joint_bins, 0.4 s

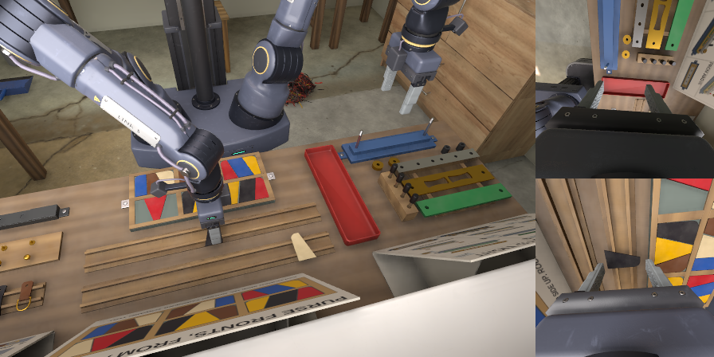R joints -9 41 21 102 -39 56 -37, 435 -49 33, 0 0 -100, -100 0 0, 75. L joints 17 -4 1 96 -19 82 -105, 339 391 232, 0 0 -100, 100 0 0, 75. Torso joints 380. Camera 847 -46 674, -61 18 -77, 26 97 2

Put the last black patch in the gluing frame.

129 134 124 129 124 121 129 173 128 128 128 128 128 128 128 173 128
